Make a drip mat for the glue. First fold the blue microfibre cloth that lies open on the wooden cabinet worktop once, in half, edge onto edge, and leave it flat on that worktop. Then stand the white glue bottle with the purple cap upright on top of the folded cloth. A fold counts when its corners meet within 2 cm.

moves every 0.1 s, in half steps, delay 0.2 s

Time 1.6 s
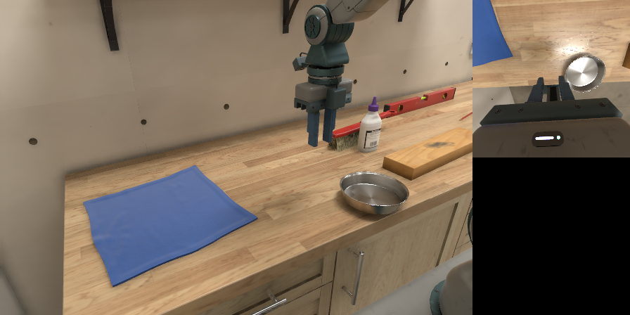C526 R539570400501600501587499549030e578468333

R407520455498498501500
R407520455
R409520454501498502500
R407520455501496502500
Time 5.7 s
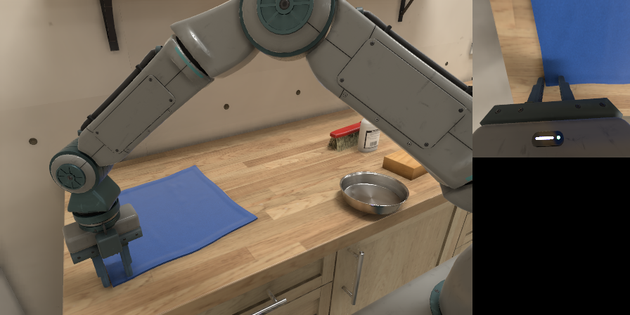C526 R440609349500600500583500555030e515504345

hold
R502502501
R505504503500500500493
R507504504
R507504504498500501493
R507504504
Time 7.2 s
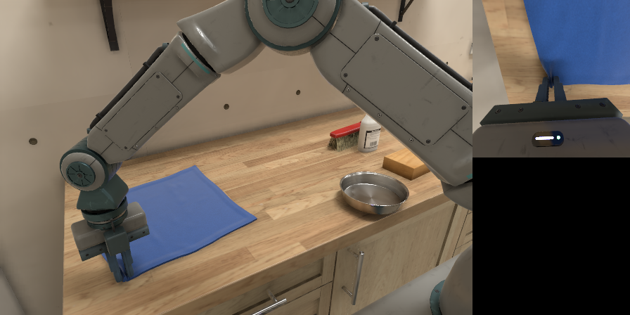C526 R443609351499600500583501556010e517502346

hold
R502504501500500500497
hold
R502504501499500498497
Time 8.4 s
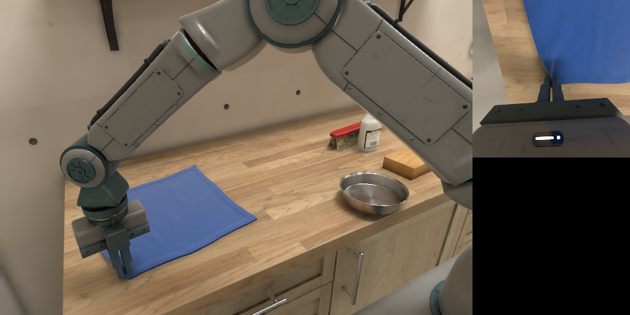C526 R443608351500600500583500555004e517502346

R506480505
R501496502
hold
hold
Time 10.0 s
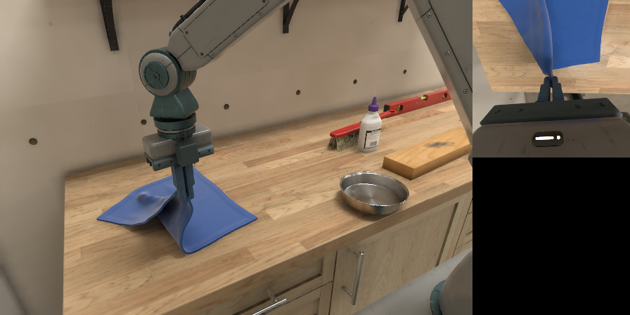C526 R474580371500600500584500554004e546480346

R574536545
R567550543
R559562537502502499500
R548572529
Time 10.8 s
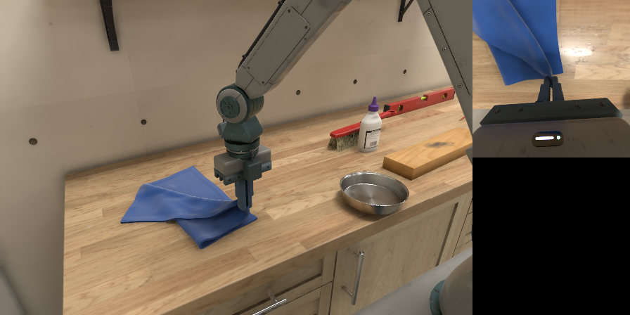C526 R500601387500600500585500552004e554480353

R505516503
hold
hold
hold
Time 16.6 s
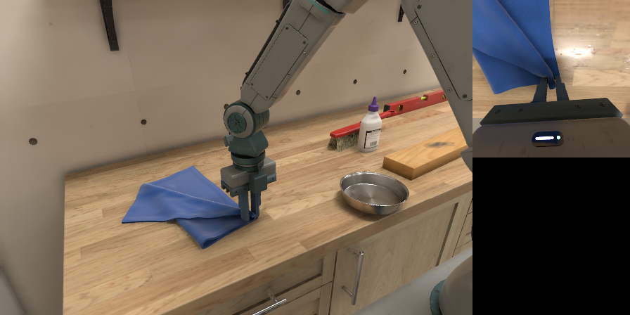C526 R502607389500600500585500553016e552482357

R510448512500498500514
R477452507500488500500
R447472505499476498500
R424490504499468498500
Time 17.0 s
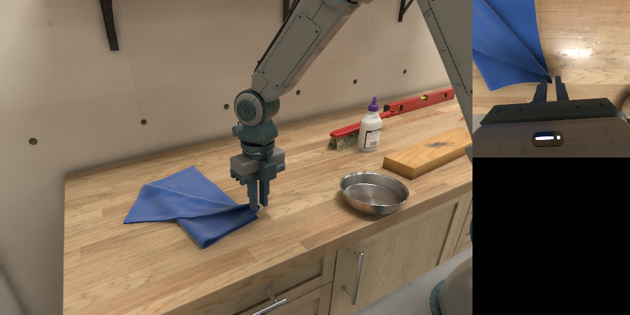C526 R507601392500600501585500553016e557479355

R413496503500466500500
R408498500500464500500e459534531
R409498502500464500500
R409498502500464500500
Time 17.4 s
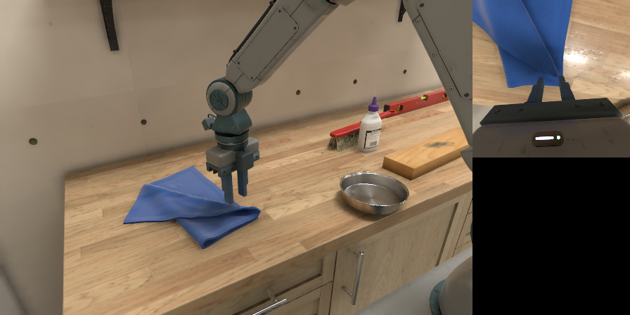C526 R492597393500600500571500570030e551483358

R409498502500464500500
R409498502500464500500
R407498503501464502500
R407498503501466502500
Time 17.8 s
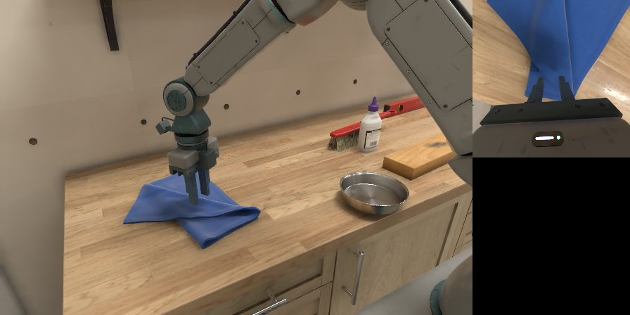C526 R472597393501600500550499587030e541492364

R409498502500466500500
R411498502500464500500
R413500501501464502500
R421504501501470502500
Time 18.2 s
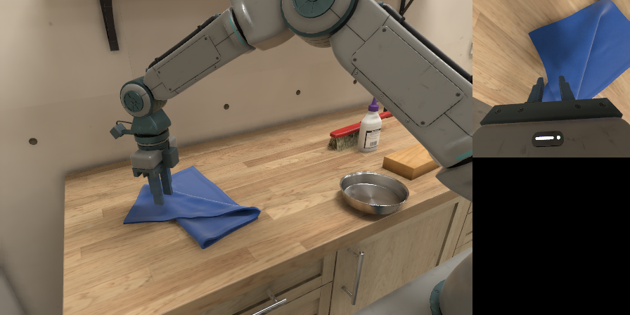C526 R452596394501600500525500597030e529504367

R434512503500476500500
R452522502500486500500
R470530503
R486520502
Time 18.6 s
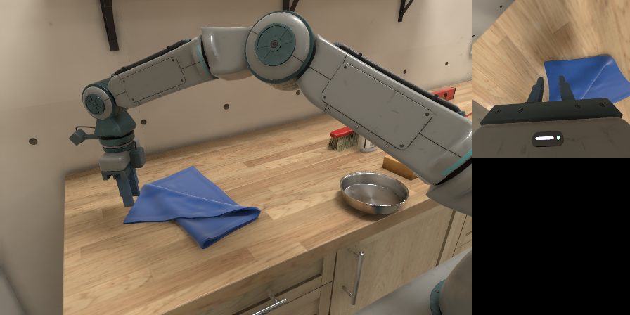C526 R435597394501600500502500600030e516520367

hold
hold
R500498500
R500502500
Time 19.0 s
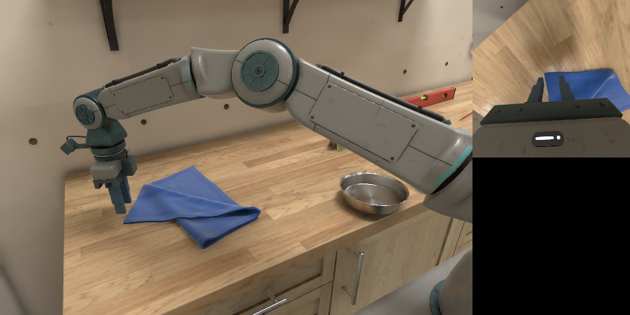C526 R431601394501600500500500600030e512526367

R503516497500498500500
R507530494501496502500
R507534494
R505528496501498502500
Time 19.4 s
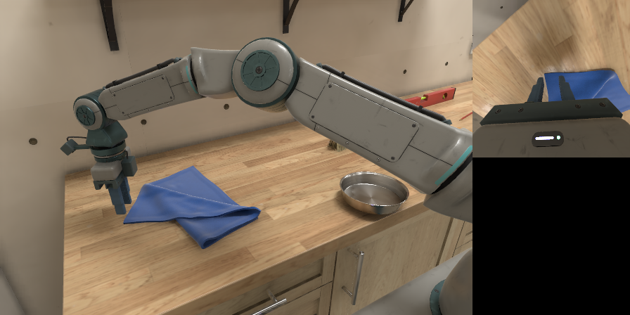C526 R431603394501600500499500600030e512526367

R504522499
R502516499
R501508502
R502504506498498501493
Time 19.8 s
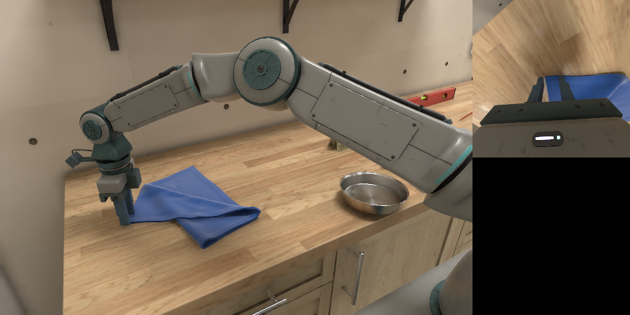C526 R432609393500600501497499600030e513526368

R500504508
R500504508499500498493
R500504508
R500504506500500500494
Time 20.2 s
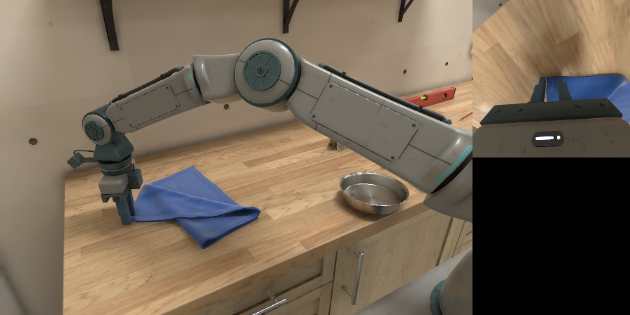C526 R432609394499600500496500600023e513527368

R500504508
R500504508
hold
hold
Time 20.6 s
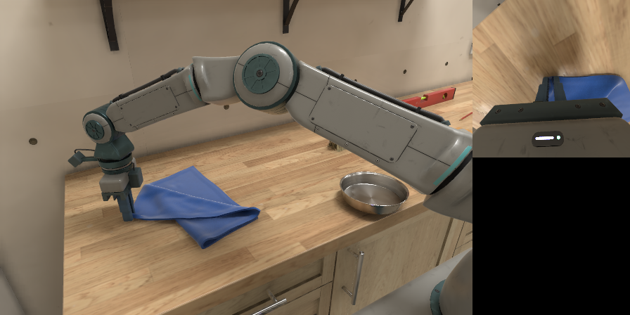C526 R432609396499600501497499600010e513528369

hold
R501504502500500500497
hold
R500504500499500498497
hold
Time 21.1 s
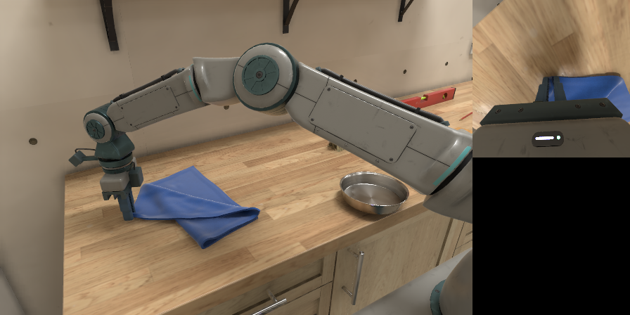C526 R432609396499600501497499600006e513528369

hold
hold
R501498502
R501486504
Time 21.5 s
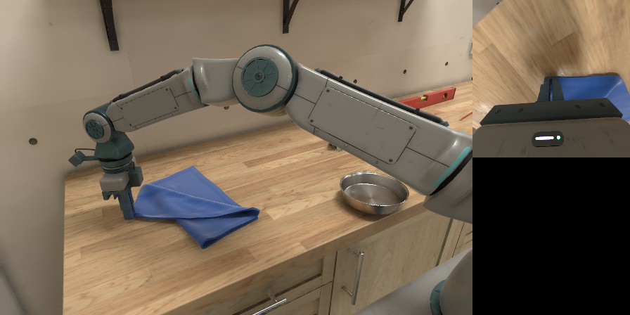C526 R432609396500600500497500600004e512529369

R500470508
R500454513
R500460513
R500480506
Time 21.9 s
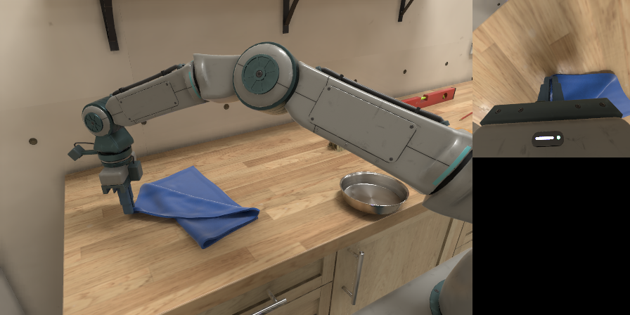C526 R432605398500600500497500600004e513528369

hold
hold
hold
hold
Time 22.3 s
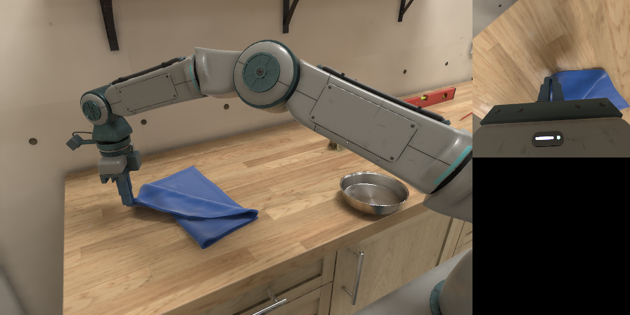C526 R432601399500600500497500600004e513527368

R507484508501506502500
R511464517501510502500
R521442529501514502500
R525434536501520502500
R530438543501524502500
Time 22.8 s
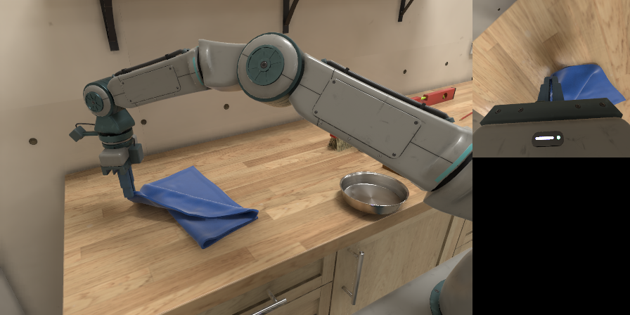C526 R433596401499600501502499600004e515525369

R533446547501528504500
R534452552501532504500
R538456558501536504500
R539466561501536504500
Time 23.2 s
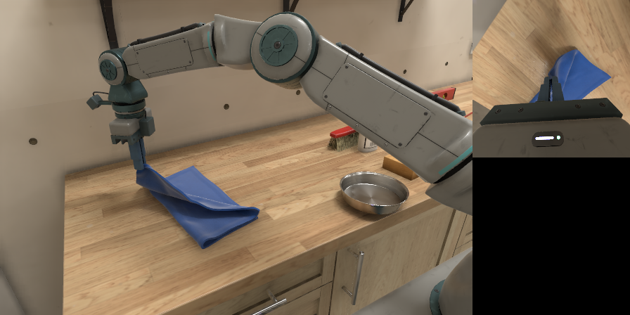C526 R440583411497600502521499598004e520518371

R538476564501536504500
R539490568503538503500
R537504568503536503500
R536520571501536504500
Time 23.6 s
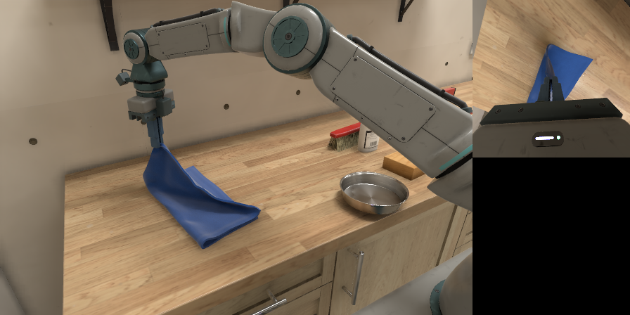C526 R448576425495600504547499588004e525515374

R535534569501536504500
R532544566503534503500
R528550558503530503500
R524564553501528504500
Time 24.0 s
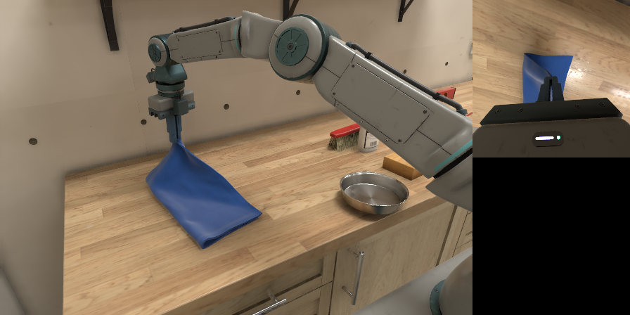C526 R456581440494600507569500572004e528519380

R521574548501524504500
R515578537502516501500
R510572526502510501500e504538522
R505556515
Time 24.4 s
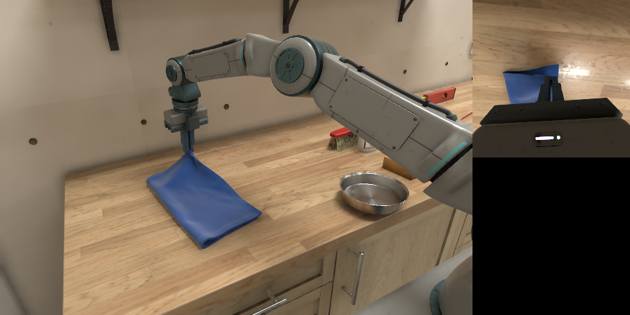C526 R461596451493599509582501558004e529527385

R502538506
R500518500500502500500
hold
hold
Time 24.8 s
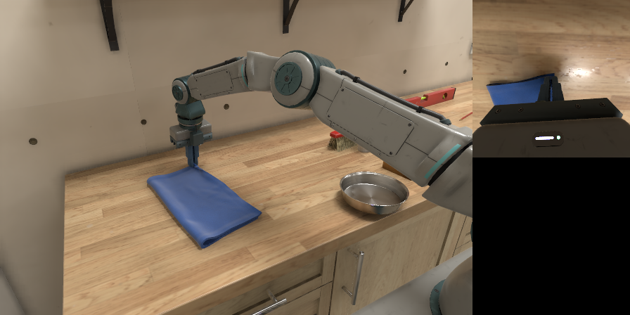C526 R462607454493599510583501555004e530533389

hold
R500500500500500500514
R500500500500500500512
hold
hold
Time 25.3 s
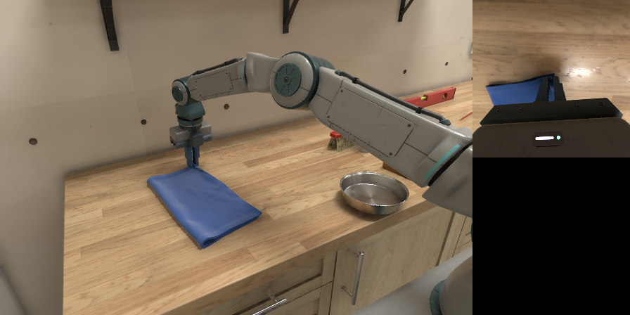C526 R462607454493599510584501555018e530534389

hold
hold
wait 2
R502498501
R510494505
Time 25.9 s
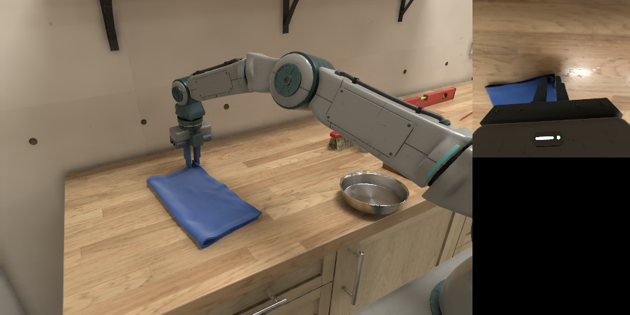C526 R462607454493599510584501555016e530534389

R518490511
R521496515
R518506511
R512512507
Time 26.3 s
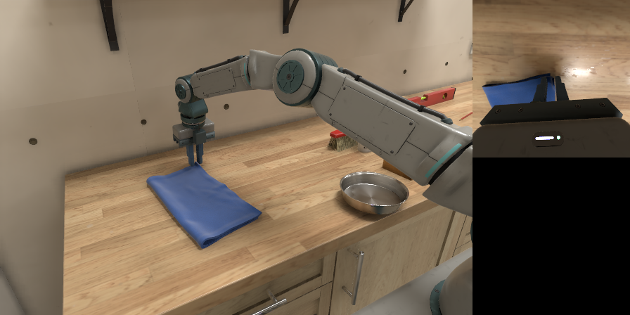C526 R464606456493599510584501555016e531533389

R508508506
R508476506
R514444504500500500540
R542434506500502500540
